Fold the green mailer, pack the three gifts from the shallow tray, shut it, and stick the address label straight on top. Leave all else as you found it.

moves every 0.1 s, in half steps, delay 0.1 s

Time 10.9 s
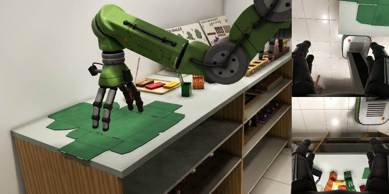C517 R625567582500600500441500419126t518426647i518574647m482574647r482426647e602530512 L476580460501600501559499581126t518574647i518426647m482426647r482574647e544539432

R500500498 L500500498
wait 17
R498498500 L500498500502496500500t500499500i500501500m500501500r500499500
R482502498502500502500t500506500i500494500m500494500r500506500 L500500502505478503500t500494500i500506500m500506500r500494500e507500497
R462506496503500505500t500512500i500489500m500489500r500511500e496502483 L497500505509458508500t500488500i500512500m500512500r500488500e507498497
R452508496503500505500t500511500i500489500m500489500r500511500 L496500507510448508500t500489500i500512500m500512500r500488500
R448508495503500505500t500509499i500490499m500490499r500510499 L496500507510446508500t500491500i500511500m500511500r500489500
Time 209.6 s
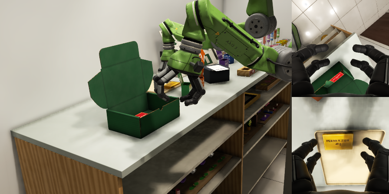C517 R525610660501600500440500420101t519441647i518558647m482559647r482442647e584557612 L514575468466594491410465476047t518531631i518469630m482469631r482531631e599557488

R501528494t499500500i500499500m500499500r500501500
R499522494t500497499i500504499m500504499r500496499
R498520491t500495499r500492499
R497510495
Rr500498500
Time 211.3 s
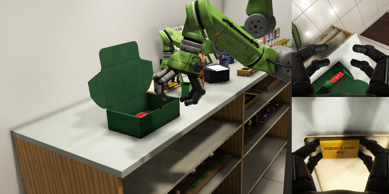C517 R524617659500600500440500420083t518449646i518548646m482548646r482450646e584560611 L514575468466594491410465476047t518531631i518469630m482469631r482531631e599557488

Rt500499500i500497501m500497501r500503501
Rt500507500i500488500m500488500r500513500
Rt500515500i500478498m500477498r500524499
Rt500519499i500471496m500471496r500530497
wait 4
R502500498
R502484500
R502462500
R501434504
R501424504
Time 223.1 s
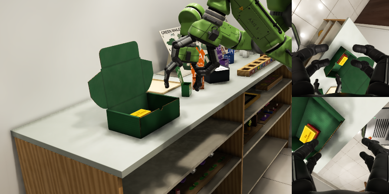C517 R527584544482598500598518498095t518444647i518555647m482556647r482444647e606552564 L522555481452588502412452502047t518531631i518469630m482469631r482531631e603554470

B523561418
B524562417
B524563417
B523562419
B522559422
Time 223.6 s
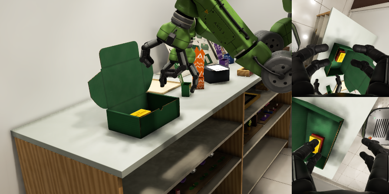C517 R523584544483598505594518470095t518444647i518555647m482556647r482444647e605552540 L500555485454588516417452527047t518531631i518469630m482469631r482531631e575554450

B521556426
B519551432
B516545441
B514539449
B511532458
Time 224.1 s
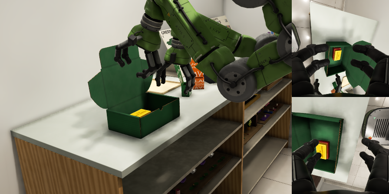C517 R520584545485598509583518448095t518444647i518555647m482556647r482444647e599552521 L483556493460588526426452547047t518531631i518469630m482469631r482531631e549554442

B508524468
B504515480
B502507491
hold
hold
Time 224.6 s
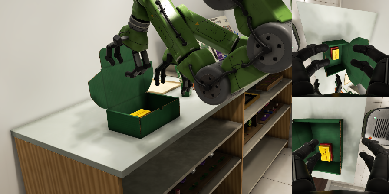C517 R519584545486598511579518441095t518444647i518555647m482556647r482444647e597552517 L478555497462588530430452553047t518531631i518469630m482469631r482531631e542554440

hold
hold
hold
hold
hold
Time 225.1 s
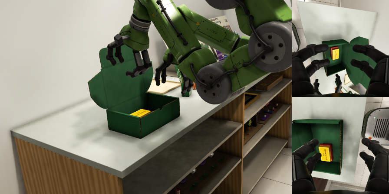C517 R519585545486598511579518441095t518444647i518555647m482556647r482444647e597552517 L478555497462588529430452553047t518531631i518469630m482469631r482531631e542554440

hold
R504510509495502493500t500502500i500499500m500498500r500502500 L501490541502502502500
R503522517490504488500t500508500i500493500m500493500r500508500 L497484581503504505500
R500526520489504485500t500512500i500489500m500489500r500512500 L491476600503504505500
R500524518490502488500i500489500m500488500r500512500 L487472599503504505500
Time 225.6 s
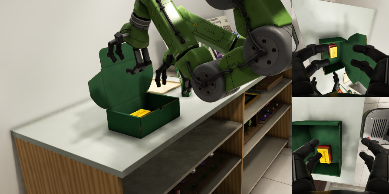C517 R520587547492599507579511439086t518449647i518552647m482552647r482448647e593551519 L478553507461587531432450553047t518531631i518469630m482469631r482531631e537552448

R502516511493502492500t500506500i500489500m500488500r500512500 L476468595505504505500
R503510503t500503500i500488500m500488500r500511500 L467466589507502506500
R505508497t500504500i500495500m500495500r500505500 L461464588507500506500
R503508497t500506500i500495500m500495500r500505500 L458464591507500508500
R502508498t500504500 L460464594507500508500
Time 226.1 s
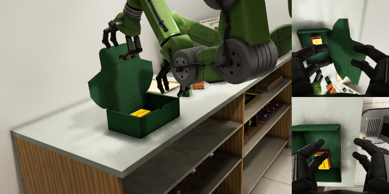C517 R520592549497600503578504438062t518459647i518537647m482537647r482463647e591551520 L470546532459585534434447553047t518531631i518469630m482469631r482531631e526545467

R500512500t500505500 L462468592
R500524500t500504499i500494499m500494499r500506499 L466484581505502505500
R500532500t500513498i500482496m500482496r500518496 L470502565507502506500
R502524498t500501500i500501500m500501500r500499500 L482506537505500505500
Ri500505501 L494500511
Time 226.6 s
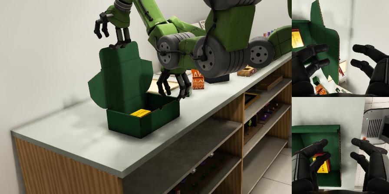C517 R520597550497600502578504438039t518470646i518526645m482525645r482475645e592555519 L460542553456582536436443552047t518531631i518469630m482469631r482531631e519540481

hold
hold
R500498500
hold
L498500500
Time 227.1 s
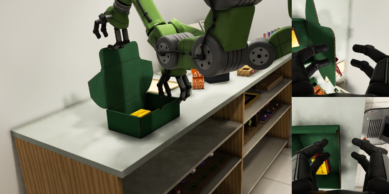C517 R520598550496600503578504438052t518466646i518534647m482534647r482466646e592555520 L460542553455581537437442551047t518531631i518469630m482469631r482531631e520541480

hold
hold
hold
R502518498 L503516495
R502536500 L504534493
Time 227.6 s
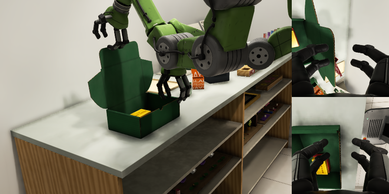C517 R520599550496600503578504438052t518466646i518534647m482534647r482466646e592555519 L460543553455581537437441551047t518531631i518469630m482469631r482531631e520541480

R502546502 L506544493
R502540502500500500500 L505538495
R502526500 L505524497
hold
hold
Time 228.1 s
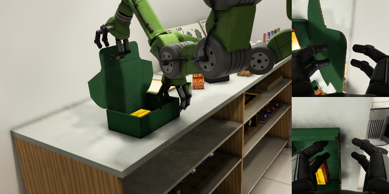C517 R520607550497600502578504438052t518466646i518534647m482534647r482466646e593559519 L460551553455581537437441551047t518531631i518469630m482469631r482531631e521547477

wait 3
R500500498
hold
hold
R500498498
hold
Rt500503500i500497500m500497500r500503500 Lt500498500i500503500m500503500r500497500
Rt500505500i500495500m500495500r500505500 Lt500496500i500505500m500505500r500495500
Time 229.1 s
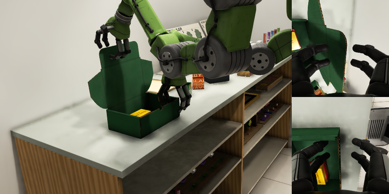C517 R520607550497600502578504438051t518466646i518534647m482534647r482466646e593559519 L460551553455581537437442551046t518531631i518469630m482469631r482531631e521547477

Ri500495500m500495500 Lm500505500r500495500
Rt500505500i500495500m500495500r500505500 Lt500495500i500505500m500505500r500495500
Rt500505500i500495500m500495500r500505500 Lt500496500i500505500m500505500r500495500
Rt500505500i500495500m500495500r500505500 Li500505500m500505500r500495500
Rt500505500i500495500m500495500r500505500 Lt500497500i500505500m500505500r500495500
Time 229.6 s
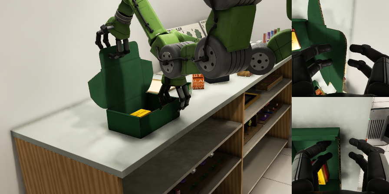C517 R520607550497600502578504438035t518474647i518526647m482526647r482474646e593559519 L460551553455581537437442551032t518525631i518477630m482477631r482523631e521547477

Rt500505500i500495500m500495500r500505500 Lt500497500i500505500m500505500r500495500
Rt500505500i500495500m500495500r500505500 Lt500497500i500505500m500505500r500495500
Rt500505500i500495500m500495500r500505500 Lt500497500i500505500m500505500r500495500
Rt500505500i500495500m500495500r500505500 Lt500496500i500505500m500505500r500495500
Rt500505500i500495500m500495500r500505500 Lt500496500i500505500m500505500r500495500
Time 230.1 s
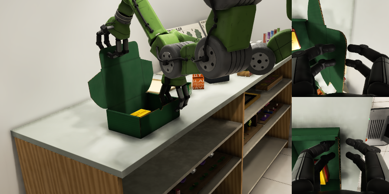C517 R520607550497600502578504438020t518482646i518519647m482519647r482481646e593559519 L460551553455581537437442551020t518520631i518484630m482484631r482516631e521547477

Rt500505500i500495500m500495500r500505500 Lt500496500i500505500m500505500r500495500
Rt500505500i500495500m500495500r500505500 Lt500496500i500505500m500505500r500495500
Rt500505500i500495500m500495500r500505500 Lt500495500i500505500m500505500r500495500
Rt500505500i500495500m500495500r500505500 Lt500495500i500505501m500500499r500500499
Rt500505500i500495500m500495500r500505500 Lt500495500i500499500r500500499
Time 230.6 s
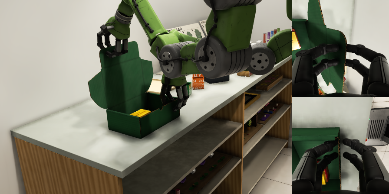C517 R520607550497600502578504438006t518490647i518512647m482512647r482488647e593559519 L460551553455581537437442551008t518514631i518489631m482489631r482513632e521547477

Rt500499500i500494500m500495500r500505500 Lt500497498i500506497m500506497r500492496
Rt500498500i500494500m500495500r500505500 Lt500494494i500511492m500512494r500486492
Ri500498500m500495500r500505500 Lt500492493i500517489m500516491r500482489
Rt500506498i500494497m500495497r500506497 Li500515491r500484490
Rt500512495i500485492m500486492r500515492 Li500513493
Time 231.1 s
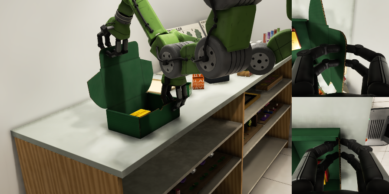C517 R520607550497600502578504438001t518490647i518507647m482507647r482491648e592559519 L461552553455581537436442551004t519512630i518492629m482491629r482511631e521547477

Rt500517492i500477486m500479487r500524486 Lm500514492
Rt500516492i500476486m500478487r500524486 Li500512494
Ri500477487
Rm500479488r500523487 L503496497
hold
L508498493503500503500
L537508471510500512500
